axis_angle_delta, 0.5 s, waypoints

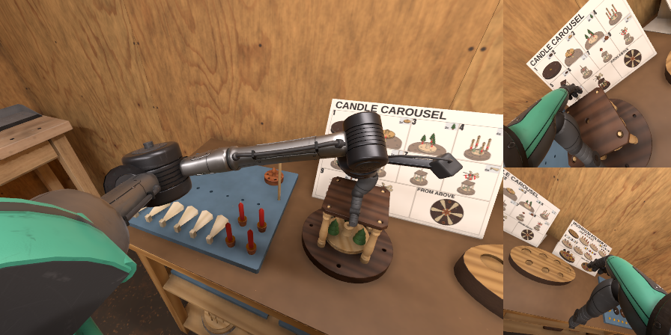R 382 -415 332, 25 0 -97, 97 0 25, 96, tips 15 -12 123, 21 106 124, 4 106 125, -13 107 122, -28 104 102. L 527 98 153, 2 -1 -100, -99 -15 -2, 96, tips 15 31 111, 21 -124 112, 4 -124 113, -12 -125 109, -29 -119 91. Base. Head 36 32. Camera 108 53 508, 64 50 -58, 59 -80 -5

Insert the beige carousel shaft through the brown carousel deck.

right position: 0.0 0.0 0.0
left position: 0.0 0.0 2.8; thumb: 0.0 0.0 0.0; index: 0.0 -0.1 0.0; middle: 0.0 0.0 0.0; ring: 0.0 0.0 0.0; little: -0.1 -0.2 -0.2
base: 0.0 0.0 0.0
